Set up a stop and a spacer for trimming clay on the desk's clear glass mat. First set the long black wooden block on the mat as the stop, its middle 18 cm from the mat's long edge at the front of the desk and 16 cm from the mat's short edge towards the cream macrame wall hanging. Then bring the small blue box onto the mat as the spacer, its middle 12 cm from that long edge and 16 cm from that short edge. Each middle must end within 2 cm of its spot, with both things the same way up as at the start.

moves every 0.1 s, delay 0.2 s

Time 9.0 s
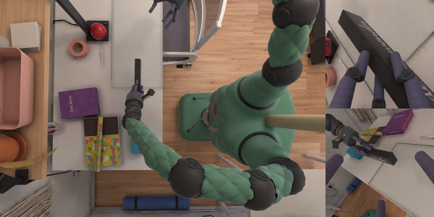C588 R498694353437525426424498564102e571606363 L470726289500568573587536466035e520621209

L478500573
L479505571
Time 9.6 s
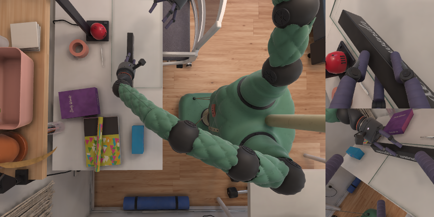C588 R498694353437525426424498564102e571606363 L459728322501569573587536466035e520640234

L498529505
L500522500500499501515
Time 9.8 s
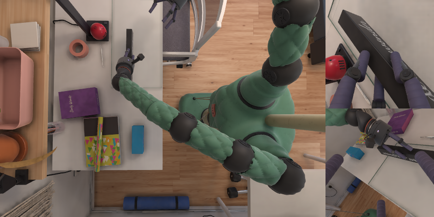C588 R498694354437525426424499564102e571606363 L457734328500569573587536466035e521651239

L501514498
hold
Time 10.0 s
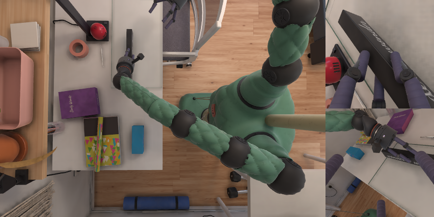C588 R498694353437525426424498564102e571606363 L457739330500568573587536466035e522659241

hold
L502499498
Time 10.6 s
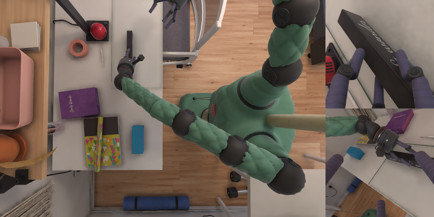C588 R498694353437525426423498564102e571606363 L457743330499568573587536467050e523664241

hold
hold
L503497498
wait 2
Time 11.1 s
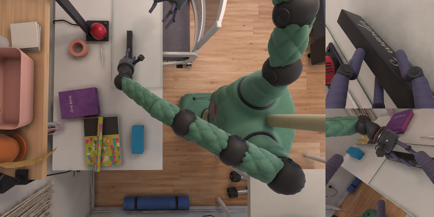C588 R498694353437525426423498564102e571606363 L457743330499569573587536467050e523663241

hold
L502486498
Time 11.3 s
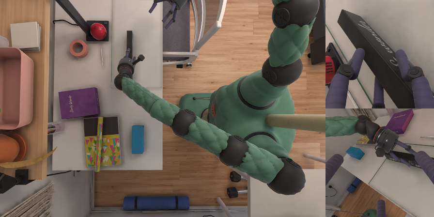C588 R498694353437525426423498564102e571606363 L457743330499568573587536467050e523663241

L502472497500500500505
L502453491
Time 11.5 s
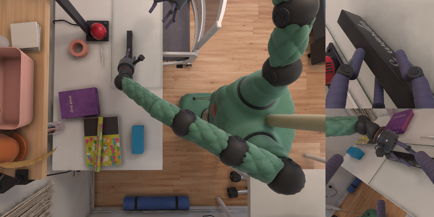C588 R498694353437525426423498564102e571606363 L457743330499569573587536467050e523663241

L504444481500500500510
L506449463
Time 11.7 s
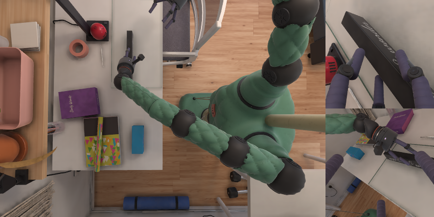C588 R498694353437525426423499564102e571606363 L457739330499568573587536467050e523660241

L508461446500500500509
L509477432
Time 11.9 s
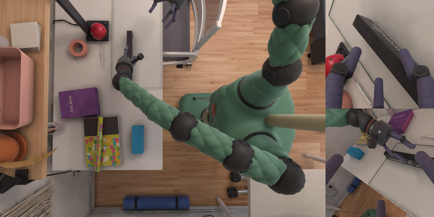C588 R498694353437525426423499564102e571606363 L457730327499568573587537467060e521649239

L510488425501500500510
L511495422
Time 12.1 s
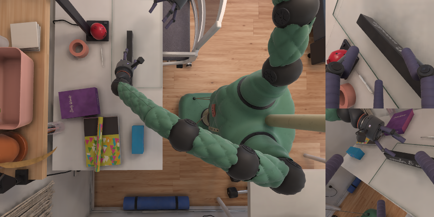C588 R498694353437525426423498564102e571606363 L458724316498568573587537467070e519634229

L510498422501501500510
L510498422e495478447
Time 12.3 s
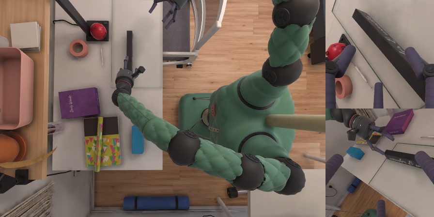C588 R498694353437525426423498564102e571606363 L460723304498568573587537468078e519628220

L510499422501501499510
L510499421
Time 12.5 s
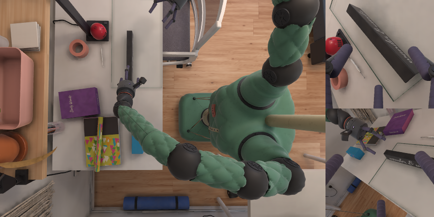C588 R498694353437525426423498564102e571606363 L461723293498567574587538468086e519624212

L510499421
L510499421
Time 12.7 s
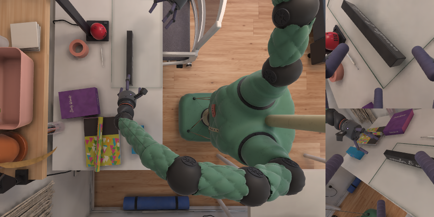C588 R498694353437525426423499564102e571606363 L462723284498567574587538468095e518622208

L510499422501501500500
L509499422
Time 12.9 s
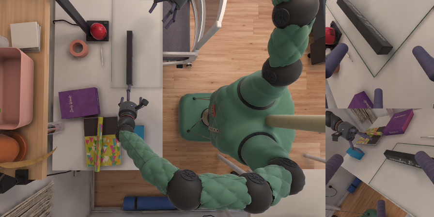C588 R498694353437525426423498564102e571606363 L464723272499567574587537468094e519619199

L509500421
L509502421
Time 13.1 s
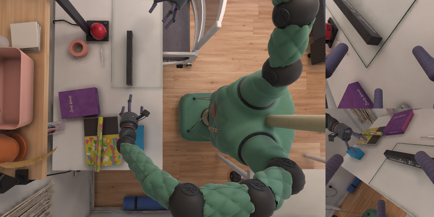C588 R498694353437525426423498564102e571607363 L465723260498566575587538468094e520618191

L509504422501500499500
L509508424
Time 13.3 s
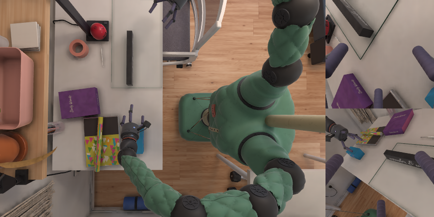C588 R498694353437525426423498564102e571607363 L467723248499566575587538468094e521617183

L509511428
L508513439
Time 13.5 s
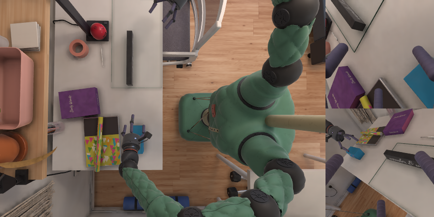C588 R498694353437525426423498564102e571607363 L468723236499566575587538468094e523616176

L506511452
L504507470
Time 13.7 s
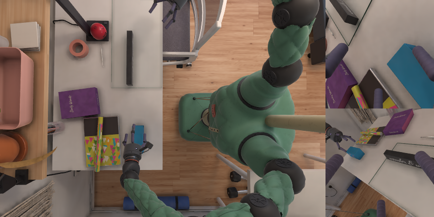C588 R498694353437525426423498564102e571607363 L469725225499565576587538469094e525617169

L503504484
L502501493
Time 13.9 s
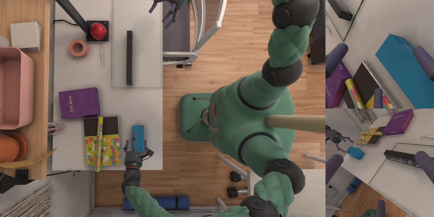C588 R498694353437525426423498564102e571607363 L470727217499565576587538469094e526620163

hold
hold
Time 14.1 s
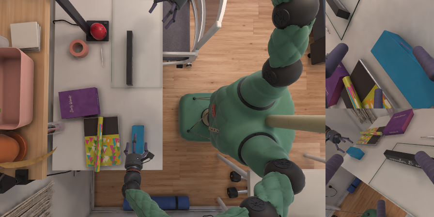C588 R498694353437525426423498564102e571607363 L471728215499565576587538468094e526620162

hold
hold
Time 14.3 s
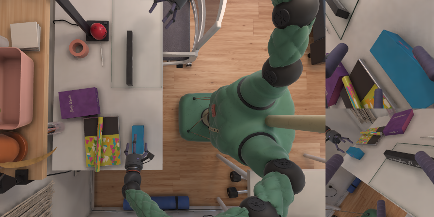C588 R498694353437525426423498564102e571607363 L471728215499566576587538468094e526620162

hold
L500499500
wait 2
L500499500
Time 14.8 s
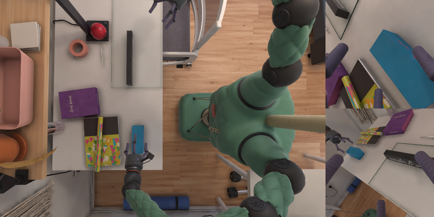C588 R498694353437525426423498564102e571607363 L470728215499566575587538468094e526620162

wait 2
L501509504
L501519508
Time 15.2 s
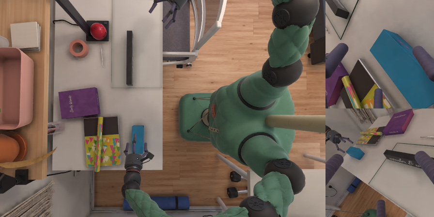C588 R498694353437525426423498564102e571607363 L470728215499566575587537468094e526621162

L501527512
L500529512
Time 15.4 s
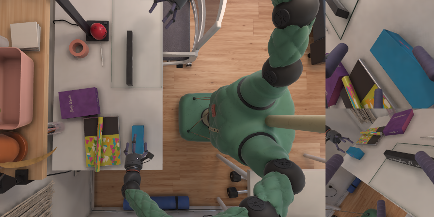C588 R498694353437525426424498564102e571607363 L470729216499566575587538468094e525622163

L501526510
L501522507500500501467
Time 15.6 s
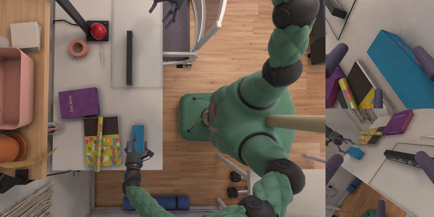C588 R498694353437525426424498564102e571607363 L470733217499566575587537468094e525624163

L501515504
hold
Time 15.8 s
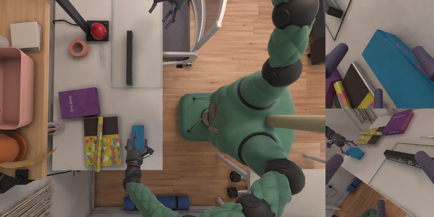C588 R498694353437525426424499564102e571607363 L470738219499565576587537468094e523628164

hold
hold
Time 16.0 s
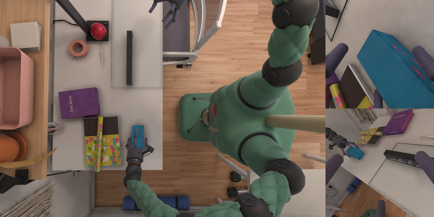C588 R498694353437525426423498564102e571607363 L470741220499565576587538468094e522631165

hold
L501499500
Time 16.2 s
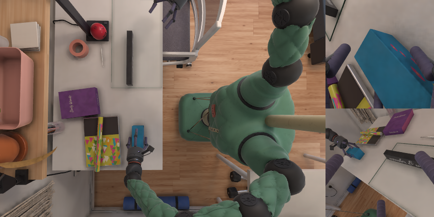C588 R498694353437525426423498564102e571607363 L470742221499566576587538468082e522631165

hold
hold
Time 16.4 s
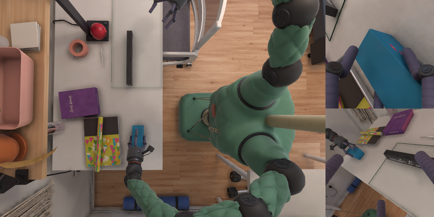C588 R498694353437525426423498564102e571607363 L470742221499566575587538468069e522631165

hold
L501499499500500500490
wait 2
L501490500
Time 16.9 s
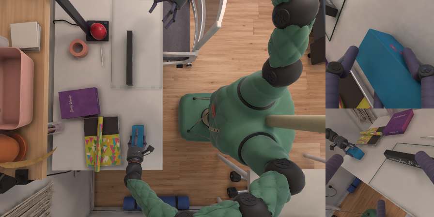C588 R498694353437525426423498564102e571607363 L470742221499566575587538468068e522631165

L501479501
L501466506
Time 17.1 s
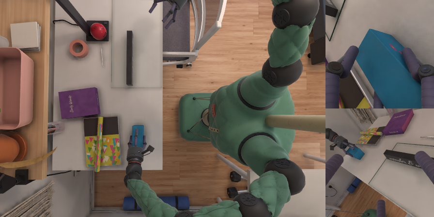C588 R498694353437525426423498564102e571607363 L470742221499566575587538468068e522631165

L501458512
L502464519
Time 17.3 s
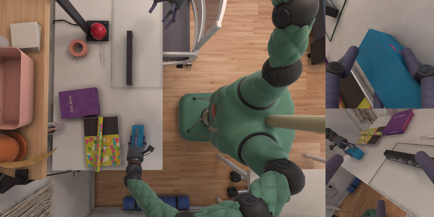C588 R498694353437525426423499564102e571607363 L470740221499566575587538468068e522630165

L502474521
L502486516
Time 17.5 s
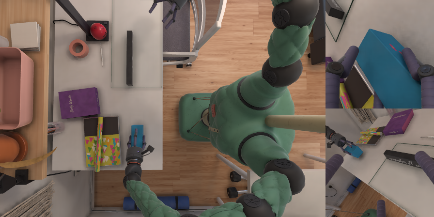C588 R498694353437525426423498564102e571607363 L470734222499566575587538468068e524625166

hold
hold
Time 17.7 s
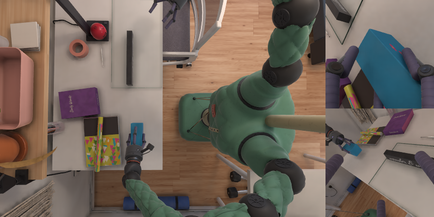C588 R498694353437525426423498564102e571607363 L470729226499566575587538468068e524621168

hold
L501498500
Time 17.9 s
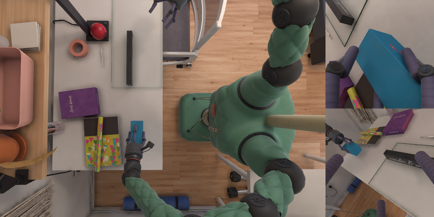C588 R498694353437525426423499564102e571607363 L470728228499566575587538468068e524620169

hold
L501498502
L502498511
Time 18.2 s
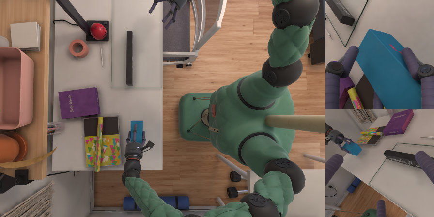C588 R498694353437525426423498564102e571607363 L470728228499566575587538468068e524620169

L502498523
L503498541
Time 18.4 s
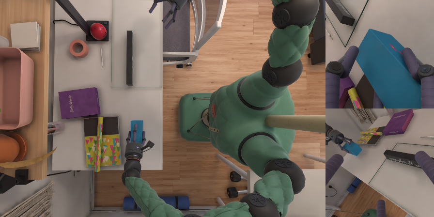C588 R498694353437525426423498564102e571607363 L470728228499566575587538468068e524619169

L504498555
L504498566
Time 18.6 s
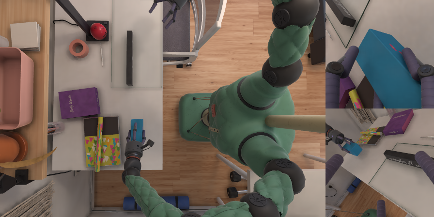C588 R498694353437525426424498564102e571607363 L470728231499566575587538468068e524619171

L505498571
L505498572
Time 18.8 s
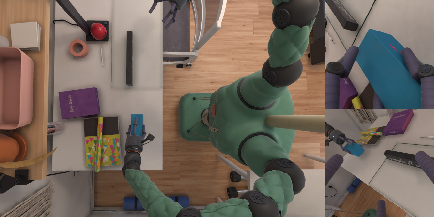C588 R498694353437525426424498564102e571607363 L471728241499566575587538468068e522619178

L505498573
L505498573
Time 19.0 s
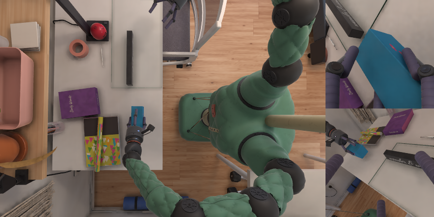C588 R498694353437525426424499564102e571607363 L471728250499566575587538468068e521619182

L504497574
L505498574
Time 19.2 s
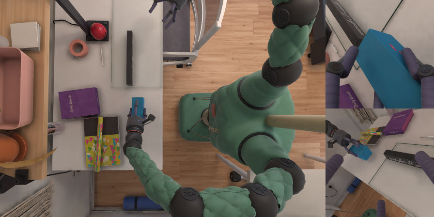C588 R498694353437525426423498564102e571607363 L471728261499566575587538468068e520620189

L504497574
L505498574
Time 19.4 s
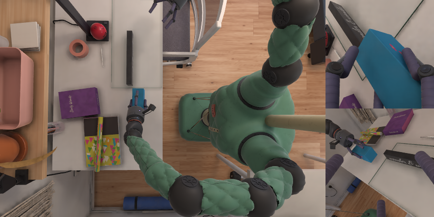C588 R498694353437525426423498564102e571606363 L472728273499566575587538468068e520620197

L504497574
L504497574
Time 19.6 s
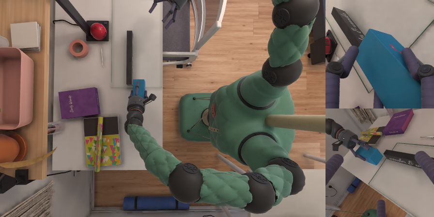C588 R498694353437525426424498564102e571606363 L472728284499566575587537468068e520622205

L504497573
L504498573
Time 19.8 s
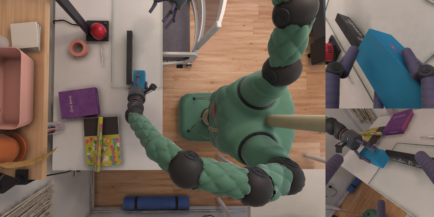C588 R498694353437525426424498564102e571606363 L473728296500566575587537468068e520623213

L504501572
L503509565
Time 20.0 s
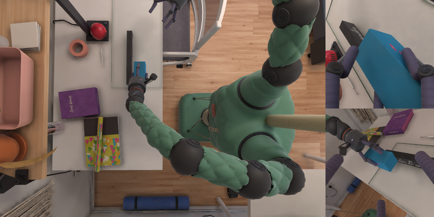C588 R498694353437525426424498564102e571606363 L473728308500566575587537468068e521626222

L503518554
L502524535
